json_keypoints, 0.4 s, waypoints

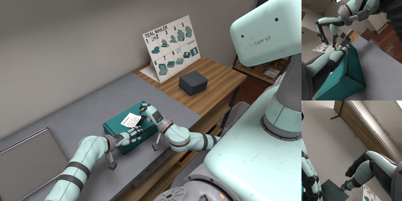R 444 -12 1017, 92 2 -39, 39 2 92, 15, tips 6 -1 104, 16 24 96, 4 30 100. L 406 84 900, 2 -27 -96, -11 96 -28, 25, tips 47 -87 62, 22 -120 81, 4 -129 86. Base. Camera 23 332 1575, 52 -51 -68, -70 -71 0
{"right": {"points": [333.4, -15.0, 1063.2, 437.2, -12.9, 1000.6, 450.9, -12.0, 1033.3], "thumb": [5.5, -1.1, 104.0], "index": [15.8, 23.6, 96.2], "middle": [4.3, 30.2, 100.3]}, "left": {"points": [403.4, 117.2, 1015.0, 403.6, 105.5, 893.5, 408.4, 62.9, 905.8], "thumb": [46.9, -87.1, 62.4], "index": [22.2, -120.2, 81.0], "middle": [3.7, -128.5, 85.5]}, "base": [0.0, 0.0, 0.000]}

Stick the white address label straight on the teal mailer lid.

{"right": {"points": [296.5, -52.7, 1056.7, 396.0, -22.8, 994.1, 409.2, -18.6, 1027.4], "index": [15.9, 23.8, 96.5], "middle": [4.1, 30.5, 100.4]}, "left": {"points": [403.2, 116.7, 1015.1, 403.5, 104.5, 893.8, 408.2, 63.2, 905.7], "thumb": [46.5, -87.1, 62.4], "index": [22.5, -119.8, 81.4], "middle": [3.6, -128.6, 85.8]}}
